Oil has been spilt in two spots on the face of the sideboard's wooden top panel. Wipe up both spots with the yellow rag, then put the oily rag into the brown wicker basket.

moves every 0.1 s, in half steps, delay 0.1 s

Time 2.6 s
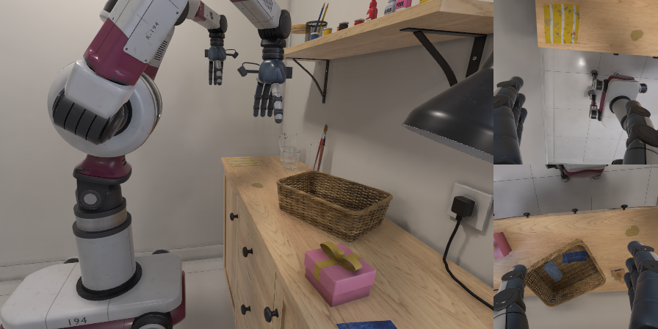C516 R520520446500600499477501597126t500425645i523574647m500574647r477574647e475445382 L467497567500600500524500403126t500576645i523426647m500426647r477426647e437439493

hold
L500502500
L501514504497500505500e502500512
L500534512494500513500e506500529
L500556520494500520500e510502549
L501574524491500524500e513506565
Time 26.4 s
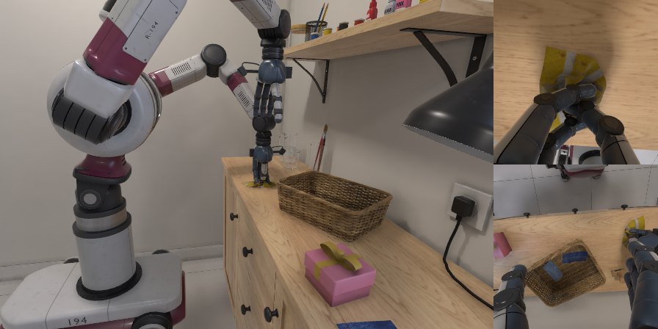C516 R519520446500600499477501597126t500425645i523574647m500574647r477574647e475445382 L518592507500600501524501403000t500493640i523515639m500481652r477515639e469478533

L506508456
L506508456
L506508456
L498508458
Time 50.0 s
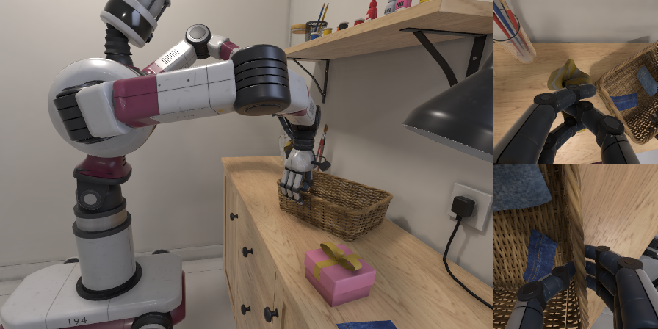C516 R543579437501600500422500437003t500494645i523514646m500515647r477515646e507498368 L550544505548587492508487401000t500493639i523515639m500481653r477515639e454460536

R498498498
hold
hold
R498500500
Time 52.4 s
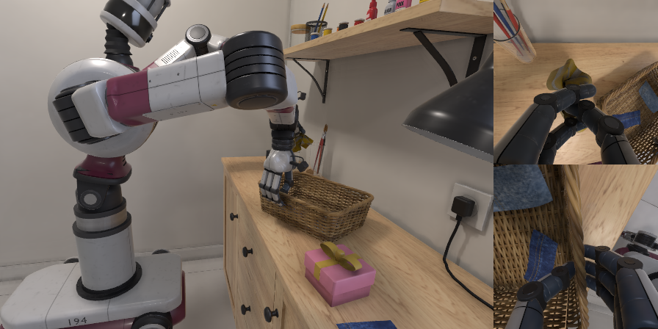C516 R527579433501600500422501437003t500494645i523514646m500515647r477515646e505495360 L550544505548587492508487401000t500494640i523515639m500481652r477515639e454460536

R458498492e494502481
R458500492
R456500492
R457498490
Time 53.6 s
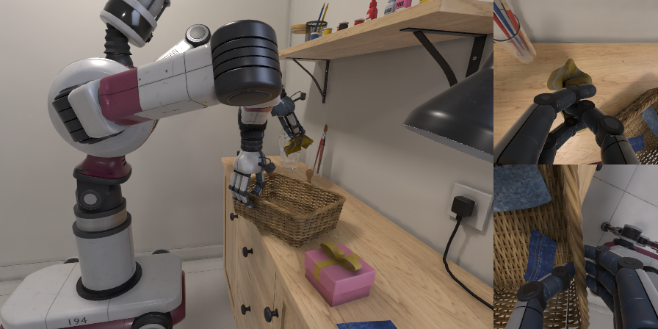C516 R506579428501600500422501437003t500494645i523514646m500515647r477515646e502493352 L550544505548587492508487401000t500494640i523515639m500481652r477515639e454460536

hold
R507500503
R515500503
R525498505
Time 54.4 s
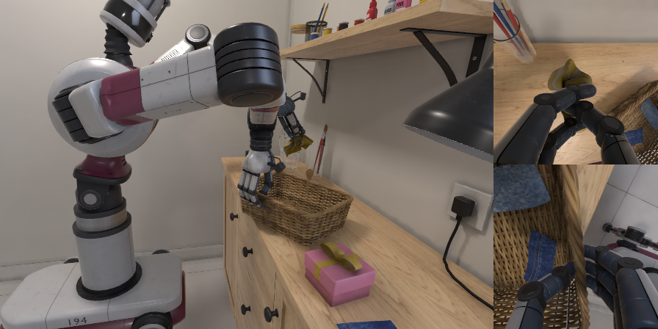C516 R515579430500600500422500437003t500494645i523514646m500515647r477516646e503494356 L550544505548587492508487401000t500493639i523515639m500481653r477515639e455460536

R545498509
R545498511
R547500511
R545500509
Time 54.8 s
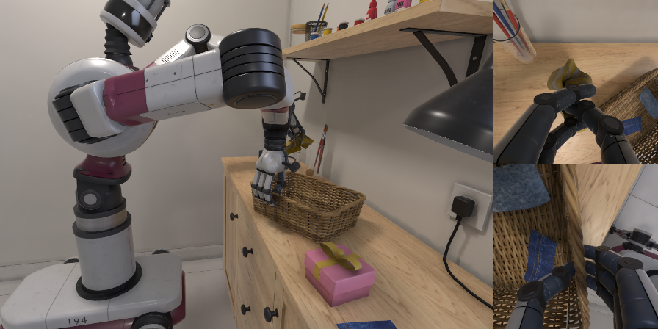C516 R523579432500600500422500437003t500494645i523514646m500515647r477516647e504495358 L550544505548587492508487401000t500494640i523515639m500481653r477515639e454460536

R543500510
R545500511
R545500511
R543500510
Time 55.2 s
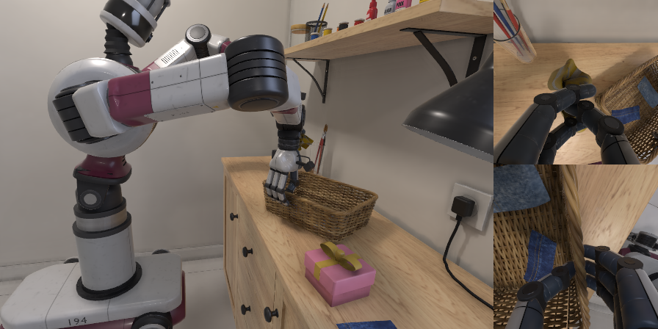C516 R533579434500600500422500437003t500494645i523514646m500515647r477516647e506496363 L550544505548587492508487401000t500493640i523515639m500481653r477515639e454460536

R538500507
R530498506
R522498506
R511498504
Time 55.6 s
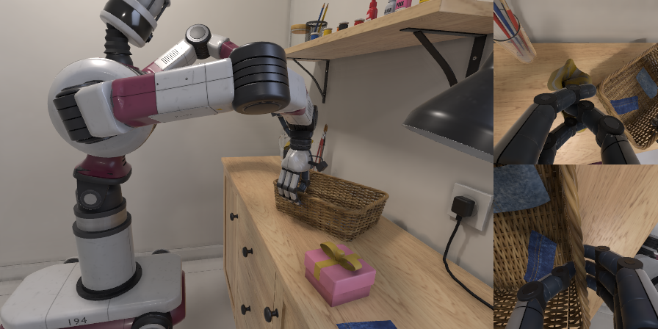C516 R542579436500600500422500437003t500494645i523514646m500515647r477516647e507498367 L550544505548587492508487401000t500493640i523515639m500481653r477515639e454460536

hold
R500500500
hold
hold
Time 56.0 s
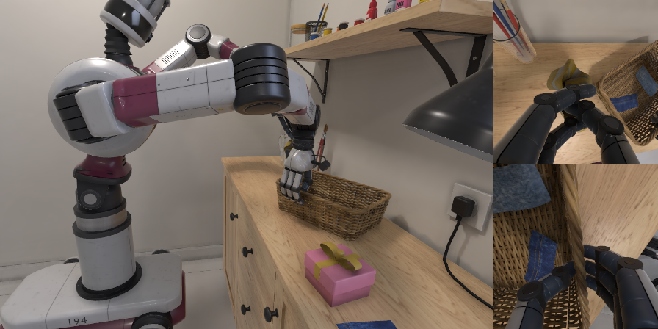C516 R543579436501600500422500437003t500494645i523514646m500515647r477516647e507498368 L550544505548587492508487401000t500493640i523515639m500481653r477515639e454460536

hold
hold
hold
Rt500507497i500495499m500496499r500496499
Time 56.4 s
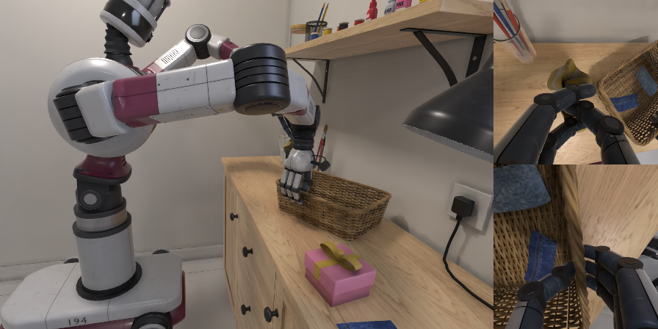C516 R543579436501600500422500437003t500494645i523514646m500515647r477516647e507498368 L550544505548587492508487401000t500493639i523515639m500481653r477515639e455460536

Rt500503499i500498500m500499500r500499500
Rt500499500i500501500m500501500r500501500
Rt500498500i500502500m500502500r500502500
Rt500497500i500503500m500503500r500503500
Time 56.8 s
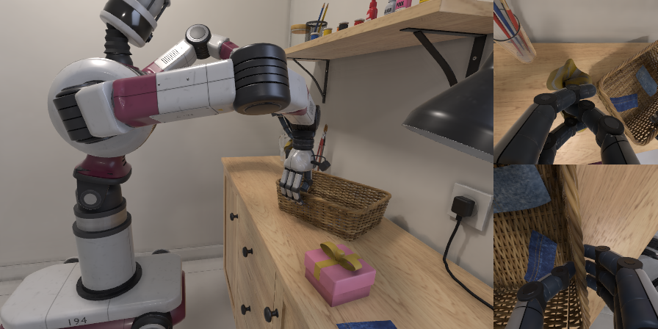C516 R543579436501600500422500437006t500493645i523515647m500516648r477517647e507498368 L550544505548587492508487401000t500494640i523515639m500481653r477515639e455460536

Rt500496500i500504500m500504500r500504500
Rt500483500i500512500m500511500r500511500
Ri500510500m500508499r500509500
Rt500487500i500505500m500504499r500504500
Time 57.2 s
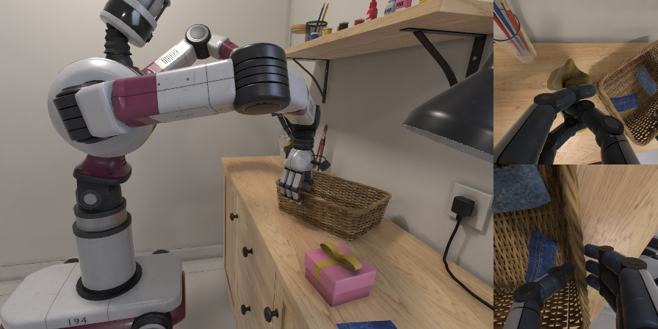C516 R543579436501600500422500437016t500487645i523520647m500521648r477522647e507498368 L550544505548587492508487401000t500493640i523515639m500481653r477515639e455460536

Ri500499500r500499500
Ri500498500m500499500
hold
hold
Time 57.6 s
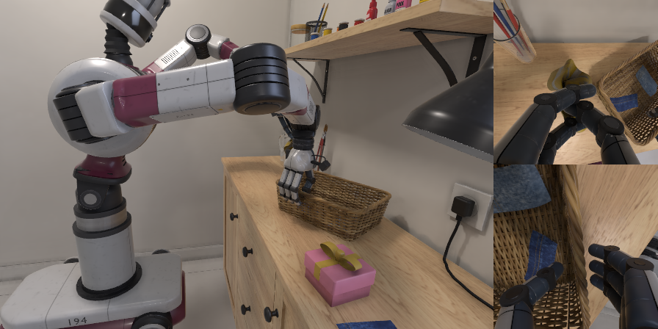C516 R543579436501600500422500437033t500475645i523524647m500525647r477525647e507498368 L550544505548587492508487401000t500492639i523515639m500481653r477515639e455460536

hold
hold
hold
R500490500t500495500i500505500m500505500r500504500
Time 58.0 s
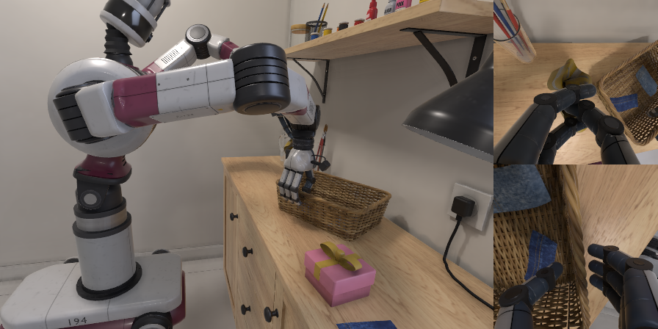C516 R543579436501600500422500437032t500474645i523524647m500524647r477525647e507498368 L550544505548587492508487401000t500493640i523515639m500481653r477515639e455460536

R500480498t500486500i500514500m500513500r500513500
R500468498t500479500i500521500m500521500r500521500
R498462500t500474500i500526500m500525500r500525500
R498458502t500473499i500526499m500526499r500526499
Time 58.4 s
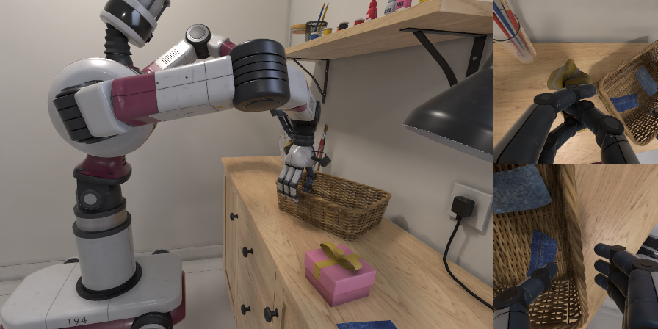C516 R543575436501600500422500437054t500464646i523536647m500536647r477536647e507496367 L550544505548587492508487401000t500493640i523515639m500481653r477515639e455460536

R500456500t500473500i500523500m500523500r500526499
R503464495t500482500
R503476485500502500500t500489500i500511500m500511500
R502480471498506498500t500492499
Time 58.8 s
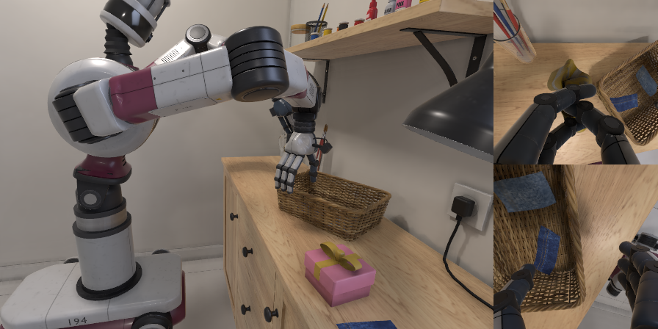C516 R543566436501600500422501437114t500434646i523565647m500565647r477567647e506492366 L550544505548587492508487401000t500493639i523515639m500481653r477515639e455460536

R502480459498508498500t500495499i500503499
R504482448496508499500t500498499r500501500
R504488440496508499500e485498456
R506492438495508497500e485502454
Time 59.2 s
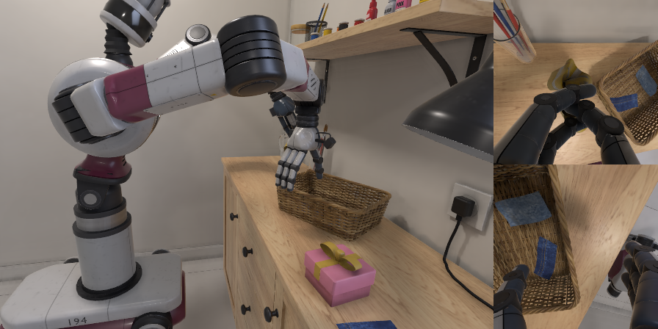C516 R543562428502600498419500441125t500428645i523571647m500571647r477570647e503489360 L550544505548587492508487401000t500494640i523515639m500481653r477515639e454460536

R508494435495508497500 L500500498
R508496435496508499500 L502500487
R508498437496508499500 L507500474498500500500e511506492
R508500437496508499500 L511500455496502501500
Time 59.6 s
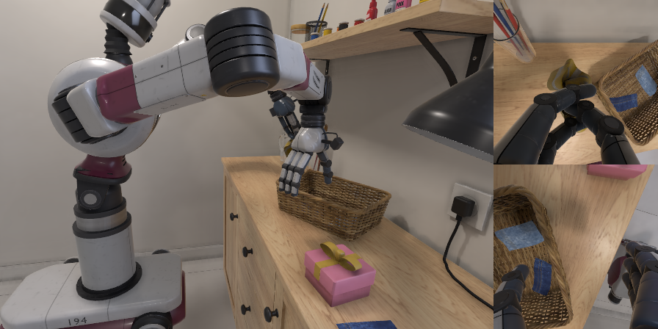C516 R545561414504600495416500446125t500428645i523571646m500571647r477571647e499490350 L550544504548587492508487401000t500493640i523515639m500481653r477515639e455460536

R508502437496508499500 L513502444496502499500
R508504435495508497500 L517502431495502497500
R506504438495510497500 L519502423494504499500
R506508438496510499500 L521502422492504500500e527516464
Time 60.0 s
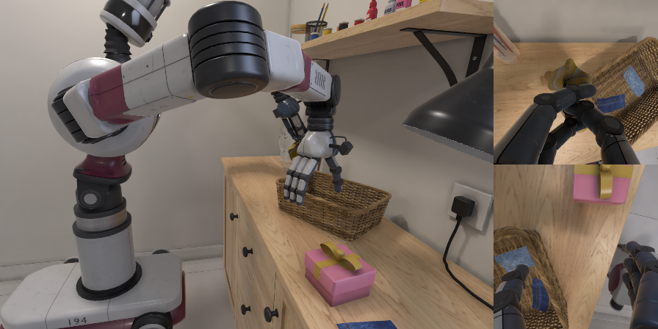C516 R547561398505600492412501452125t500428645i523571646m500571647r477571647e494491340 L553544490548587489506483402000t500493640i523515639m500481653r477515639e461462527

R506510438494508499500 L522502424494504499500e526518466
R506512438493508497500 L520502425493504497500
R504512438495508497500 L520500425493504497500
R502518438496508499500 L521504422494504499500
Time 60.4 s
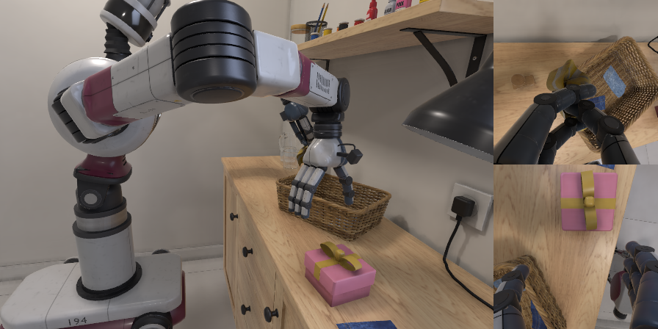C516 R548563387506599488410500457125t500428645i523571646m500571647r477571647e491492335 L557544476548586484504479402000t500493640i523515639m500481653r477515639e465465521

R506522440496508499500 L523504422494504499500
R506524446495508497500 L520500427493502497500
R503522455497508496500 L516498436493502497500e520524467
R502522469498506498500 L512498449
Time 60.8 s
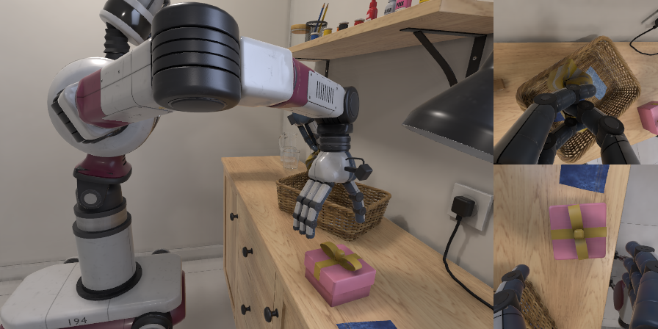C516 R549568373507599485407501463125t500428645i523571646m500571647r477571647e487495328 L562545457548585478501474403000t500493639i523515639m500481653r477515639e471471510

R504522481 L507502466496502499500
R502512491498502500500 L504498481
hold
hold
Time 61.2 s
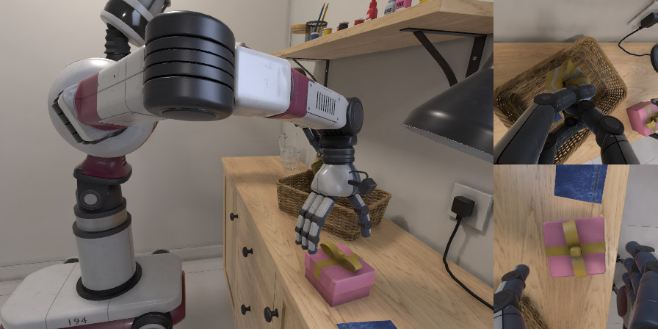C516 R549571369506599484406500466125t500428645i523571646m500571647r477571647e486497327 L564545451548584476500472404000t500494640i523515639m500481652r477515639e472472507

L500502502
hold
hold
hold
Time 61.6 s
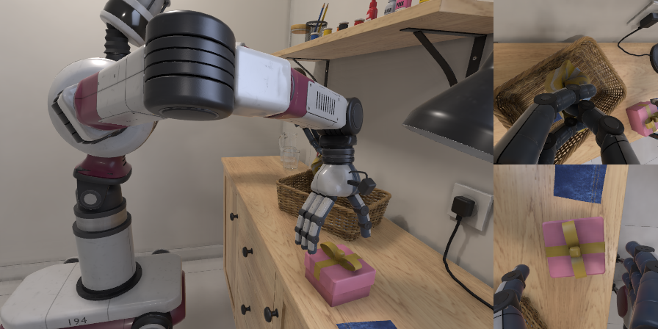C516 R549571369506598484406500466125t500428645i523571646m500571647r477571647e486496327 L564545451549584476500472404000t500493640i523515639m500481653r477515639e472472507

L500500502
hold
hold
hold
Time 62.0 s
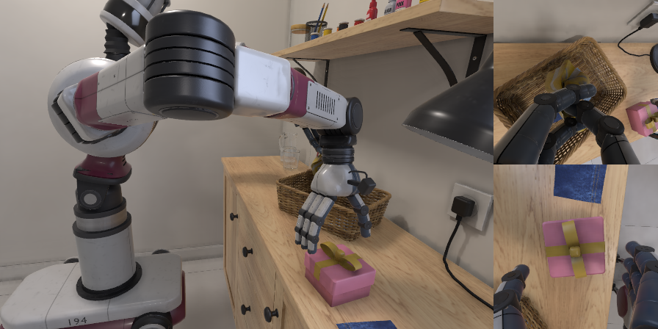C516 R549571369506598484406500466125t500428645i523571646m500571647r477571647e486496327 L564545451549584476500472404000t500492639i523515639m500481653r477515639e472472507

hold
hold
hold
hold
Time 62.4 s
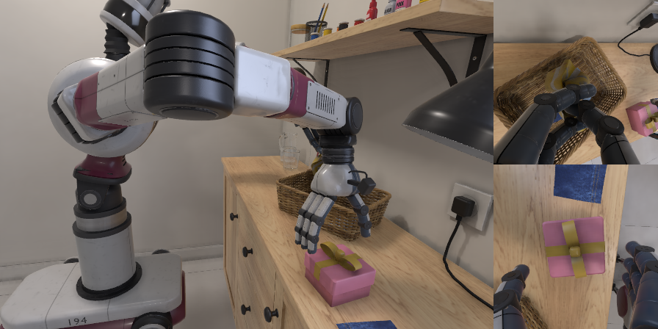C516 R549571369506598484406500466125t500428645i523571646m500571647r477571647e486496327 L564545451549584476500472404000t500494640i523515639m500481653r477515639e472472507

hold
R500508500
R502516498
R501526496
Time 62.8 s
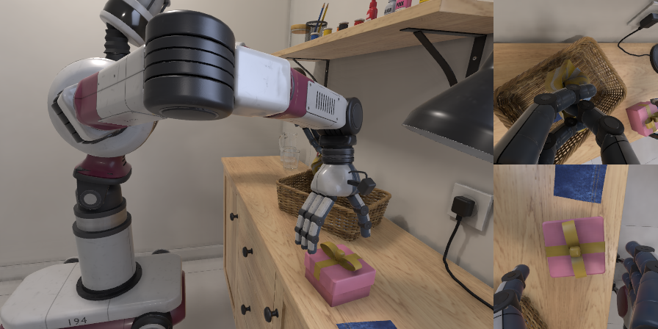C516 R549572369506598484406500466125t500428645i523571646m500571647r477571647e486497327 L564545451549584476500472404000t500493640i523515639m500481653r477515639e472472507

R501532496
R503538493500498498500
R505540493
R503542493
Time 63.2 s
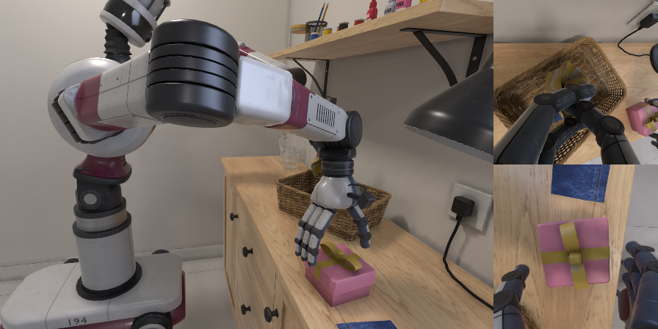C516 R550578368507598484406501465125t500428645i523571646m500571647r477571647e487499327 L564545451549584476500472404000t500493639i523515639m500481653r477515639e472472507

R503540495
R501538496500498500500
R501532494
R503526495
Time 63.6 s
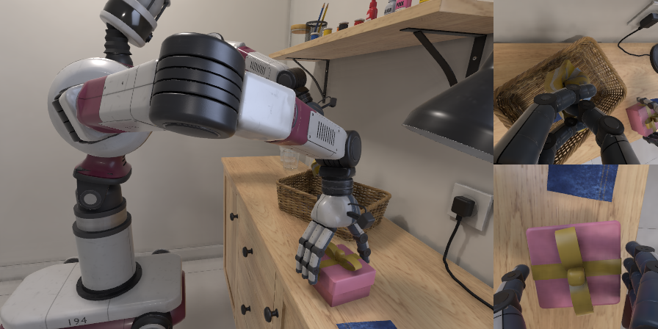C516 R550587367507598483407501465125t500428645i523571646m500571647r477571647e488502328 L564545451549584476500472404000t500494640i523515639m500481653r477515639e472472507

R504520497
hold
hold
R500500498
